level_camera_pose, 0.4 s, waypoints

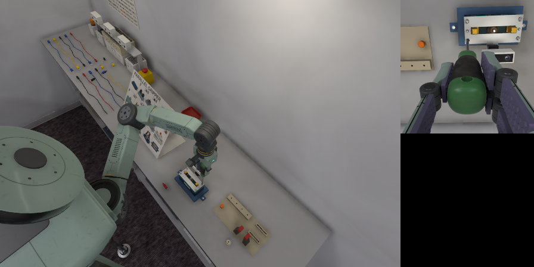R 41 857 451, 0 100 0, -63 0 78, 31. Base. Camera 1094, 2 81 59, 100 -3 0
R510714363500600500437500578031 B500500500

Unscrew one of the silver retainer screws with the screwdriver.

R510715363500600500402500521000
